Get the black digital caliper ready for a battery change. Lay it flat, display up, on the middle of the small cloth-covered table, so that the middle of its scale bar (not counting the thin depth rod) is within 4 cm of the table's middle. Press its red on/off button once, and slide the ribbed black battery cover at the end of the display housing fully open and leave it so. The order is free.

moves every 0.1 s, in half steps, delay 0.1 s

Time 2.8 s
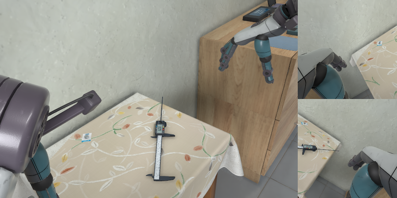C534 R566592413499600500427499568119t521487652i530630654m506630655e681488355 L446587315500600500573500432119t521514652i530370654m506370654e435606215

hold
R488504498500498500500t500503501i500497501m500496500
R470512495500492500500t500507501i500493501m500493500
R445522492501486502500t500510501i500490501m500490500
R428528492501482502500t500510500i500490500m500490500
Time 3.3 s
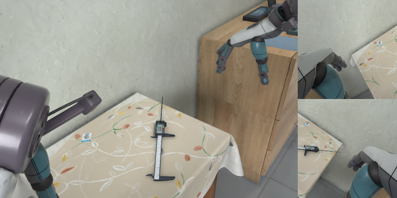C534 R562593412499600500425499566112t521492653i530623655m506625654e680490357 L446586315500600500573500432119t521514652i530370654m506370654e435606215

R423530490501482502500t500510500i500491500m500489500e470566559
R427526490501482502500t500510500i500490500m500489500e476576554
R436522491501484502500t500506500i500491500m500495500e471556546
R439522492501484502500t500505500i500497500m500495500
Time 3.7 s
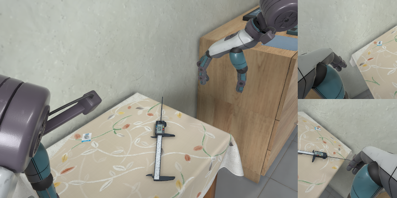C534 R547599411499600501417499555086t522505653i530610655m506611654e674503369 L445587315500600500573500432119t521514652i530370654m506370654e435606215

R432522492501484504500t500501500i500501500m500499500
R425524491501482504500t500508500i500497500m500497500
R418526489501480504500t500502500i500498500m500498500
R412532490501476504500t500507500i500497500m500497500
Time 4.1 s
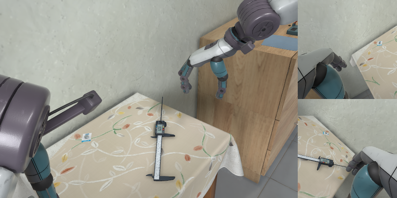C534 R532604409498600501411498545077t522510653i530607655m506608654e661502377 L445587315500600500573500432119t521514652i530370654m506370654e435606215

R405538488500476504500t500498500i500500499m500499500
R402542485500476504500t500498500
R404544486501476504500i500501500
R412544490501476504500
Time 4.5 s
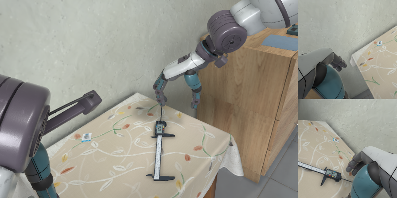C534 R513612406497600501404497529076t521510653i530606654m506607655e638497384 L445587315500600500573500432119t521514652i530370654m506370654e435606215

R431538493500482504500
R453528495500490504500
R475518497
R488506498501498502500
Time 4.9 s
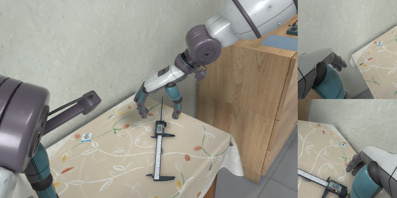C534 R500619405496600500402496518077t521509653i530607655m506607655e621500388 L445587315500600500573500432119t521514652i530370654m506370654e435606215

R497500499
hold
hold
R500500500
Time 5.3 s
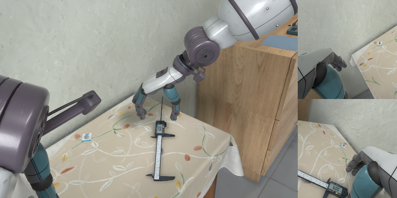C534 R499620404495600500402495518077t521509653i530607655m506607655e619500388 L445587315500600500573500432119t521514652i530370654m506370654e435606215

R500502500t500502500i500498500m500498500
R501516497t500505500i500495500m500495500
R502532495t500509500i500492500m500492500e497520508
R501542497t500510500i500490500m500490500e503540514
R501540502t500501500i500499500m500499500e503540514
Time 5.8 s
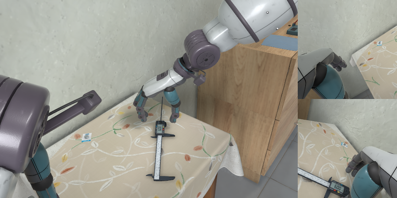C534 R499623404495600500402495518068t522514653i530602655m506602655e618502389 L446587315500600500573500432119t521514652i530370654m506370654e435606215

R501532502t500510499i500493499m500497499
R499520498t499500500i500497500m500497500
R501512497t500503500i500496500m500495500
Rt500504500i500497500m500499500
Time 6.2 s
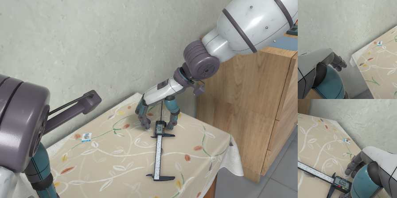C534 R499630404495600500402495518053t521522653i530594654m506596654e618508391 L446587315500600500573500432119t521514652i530370654m506370654e435606215

Rt501515498i500490499m500496499
Rt500499500i501500500m499500500
Rt500496500i500503500m500499500
Rt500497501i500500501m500499501
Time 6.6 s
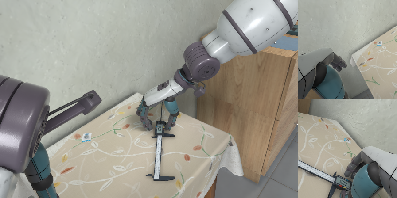C534 R499630404495600500402495518040t522530652i530588654m506593654e618508391 L446587315500600500573500432119t521514652i530370654m506370654e435606215

Rt500502501m500496501
Ri500495500m500495500
Rt500504500i500494500m500494500
Rt500505500i500494500m500494500
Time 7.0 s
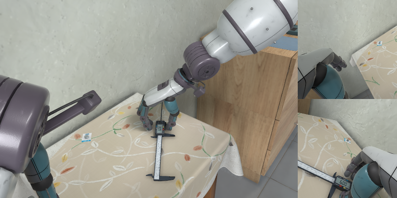C534 R499630404495600500402495518041t521527653i530588655m506590655e618508391 L446586315500600500573500432119t521514652i530370654m506370654e435606215

Ri500495500m500495500
Rt500505500i500494500m500494500
Rt500505500i500494500m500494500
Rt500506500i500494500m500495500
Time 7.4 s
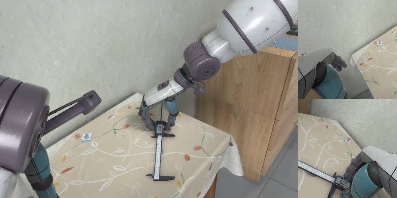C534 R499630404495600500402495518031t521530654i530581655m506583655e618508391 L446586315500600500573500432119t521514652i530370654m506370654e435606215

Rt500502500i500494500m500494500
Rt501508498i500495499m500497499
Rt501516497i500491497m500495498
Rt502522495i500487496m500493497
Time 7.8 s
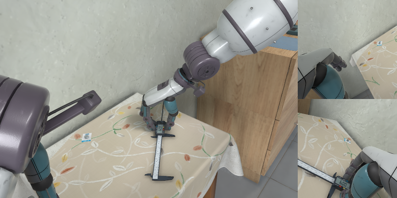C534 R499630404495600500402495518026t521530654i530576655m506578655e618508391 L446587315500600500573500432119t521514652i530370654m506370654e435606215

hold
R501496502
R501480502t502521495i499488496
R500466500
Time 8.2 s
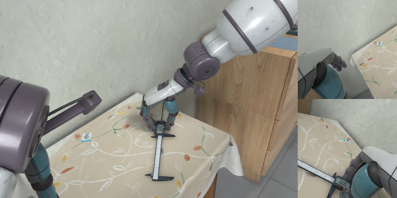C534 R500630404495600500402495518024t521532654i530576655m505578655e618508391 L446587315500600500573500432119t521514652i530370654m506370654e435606215

R497460499
R497468499
R498484501
hold
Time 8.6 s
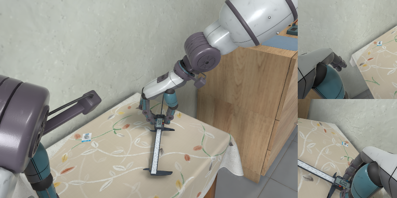C534 R499623404495600501402495518024t521532654i530576655m505578655e620504390 L446586315500600500573500432119t521514652i530370654m506370654e435606215

R500500500
hold
R491498499
R470500499
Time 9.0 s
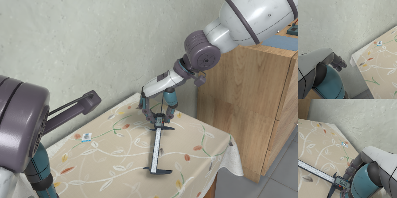C534 R499622404495600501402495518024t521532654i530576655m505578655e620504390 L446587315500600500573500432119t521514652i530370654m506370654e435606215

R444500501
R423500500e439520509
R415500501e435530510
R420508504e444538511
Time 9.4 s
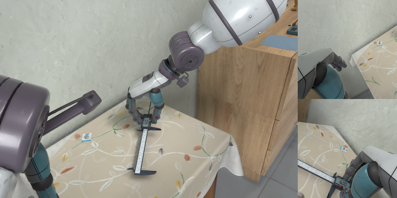C534 R487622404495600500402495518024t521532654i530576655m505578655e611505391 L445587315500600500573500432119t521514652i530370654m506370654e435606215

R434516502e452540510
R457530500e470542510
R474532500e482540509
R492530501e495536509
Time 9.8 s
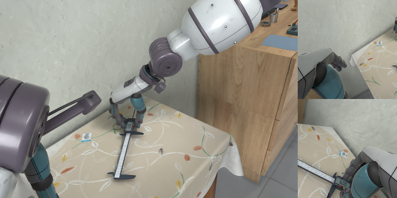C534 R474626404496600500402496518024t521532654i530576655m505577655e600513393 L445587315500600500573500432119t521514652i530370654m506370654e435606215

R501520502e507524506
R503510501e508514503
R500502500
hold
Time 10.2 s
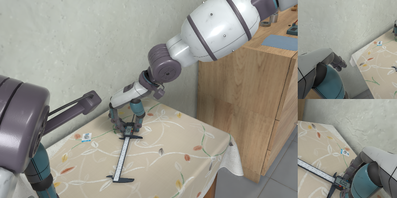C534 R474630404495600500402495518024t521532654i530576655m505578655e600518394 L446587315500600500573500432119t521514652i530370654m506370654e435606215

hold
Rt501519495i500489496m501495498
Rt501509497i500500498m501503499
Rt500495499i500513500m500513500
Rt500489500i500517500m500511500
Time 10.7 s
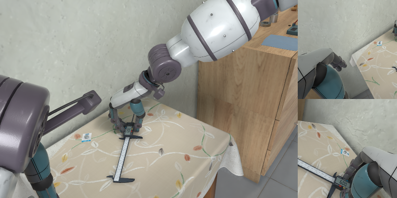C534 R474630404495600500402495518025t521532654i530577655m506579655e600519394 L446587315500600500573500432119t521514652i530370654m506370654e435606215

Rt500487500i500516500m500513500
Rt500488501i500508500m500507500
Rt500492500i500502500
Ri500499500
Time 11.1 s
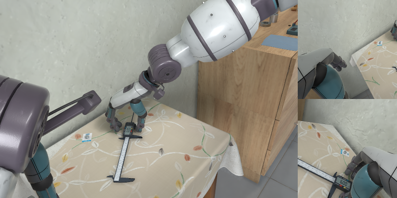C534 R474630404495600500402495518052t522522653i530595655m506594655e600519394 L446587315500600500573500432119t521514652i530370654m506370654e435606215

hold
hold
R500496500
R501482502t499497500
R500466506t499499500
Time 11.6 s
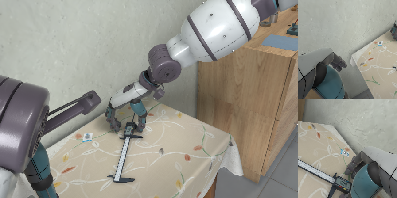C534 R474630404495600500402495518055t522520653i530594655m506595655e600518394 L445587315500600500573500432119t521514652i530370654m506370654e435606215

R500456517t500503500
R501460523t500504500
R502472527
R503484523
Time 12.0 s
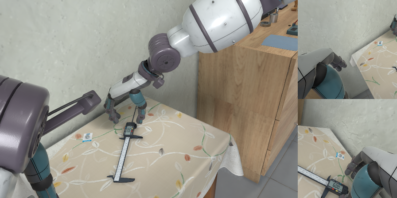C534 R474622407495600501402495518054t521520653i530594655m506595655e603516394 L446586315500600500573500432119t521514652i530370654m506370654e435606215

hold
hold
hold
Rt504502501i500504500
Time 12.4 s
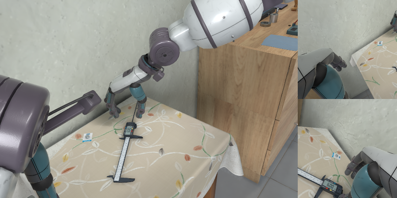C534 R474620410495600500402495518053t521521653i530594655m506595655e604517394 L446587315500600500573500432119t521514652i530370654m506370654e435606215

Rt532516499i501519500m500512502
Rt559543486i504555488m500538502
Rt560567464i506567473m500567491
Rt529579448i506553471m501576471
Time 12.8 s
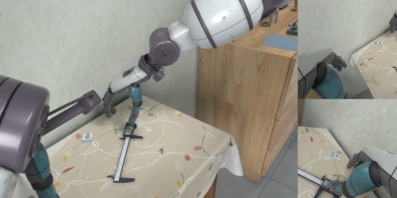C534 R474620410495600500402495518060t569548648i532634650m506622658e604517394 L446587315500600500573500432119t521514652i530370654m506370654e435606215

Rt493567451i503525481m501546477
Rt482539471i502511490
Rt489513491i500503497m500506494
Rt495495506i493479518m499482512
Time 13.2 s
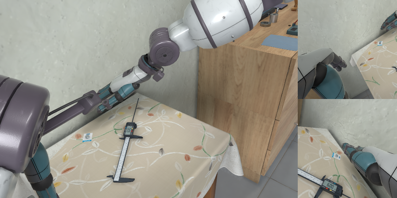C534 R474620410495600500402495518032t578625592i537674624m506682634e604517394 L446587315500600500573500432119t521514652i530370654m506370654e435606215

Rt493477515i488439534m499426521
Rt482460515i489403528m501382488
Rt467448504i496415511m503400446
Rt465452496i501451498m500451443
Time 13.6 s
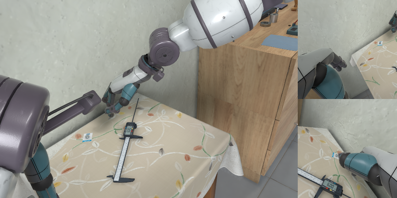C534 R474620410495600500402495518000t563596609i524594659m508580640e604516394 L445587315500600500573500432119t521514652i530370654m506370654e435606215

Rt474468492m501490475
Rt489487494i500498499m501498492
Rt494497495i500498499m501500496
R502500499501500504500t497498498i500494499
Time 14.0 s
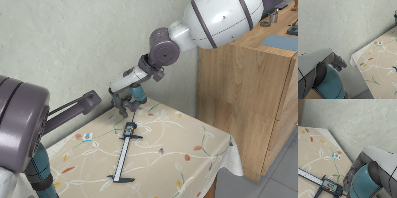C534 R474620410495600500402495518000t533557602i525565655m508554596e604517394 L446587315500600500573500432119t521514652i530370654m506370654e435606215

R504502494502500510500
R509504486503500518500t499499499i500498500e531508503
R513506478503500525500i500498500e555538508
R514508475505500530500e580576511 Le499498498
